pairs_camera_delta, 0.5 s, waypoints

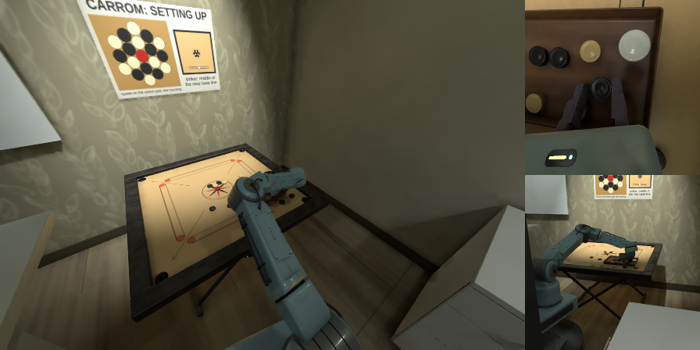R 54 78 965, -53 34 78, 65 -43 63, 37. Base. Camera 1128, 0 -83 -56

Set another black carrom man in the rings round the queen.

position x=-1 y=+0 z=+0 grip=-10 | base forward=+0 left=+0 turn_left=+0.0
